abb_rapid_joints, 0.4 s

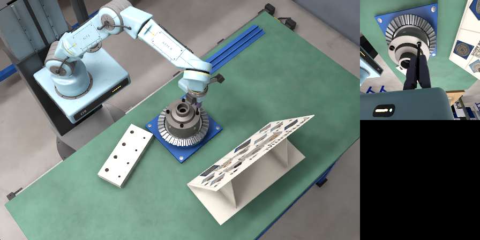R joints -40 39 -29 73 -136 -86 -58, 602 238 192, 0 0 -100, 100 6 0, 5. Torso joints 490. Base. Camera 1176 -290 1453, -39 30 -87, 66 75 -4
MoveAbsJ [-39.8,39.1,-29.1,72.8,-136.1,-86.1,-57.6], vmax, fine, tool0;
g_MoveTo 5.4;
Set_torso [490.1];
Set_base [0.0,0.0,0.0];

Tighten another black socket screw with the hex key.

MoveAbsJ [-35.1,37.7,-20.0,72.8,-142.7,-85.0,-99.6], vmax, fine, tool0;
g_MoveTo 0.0;
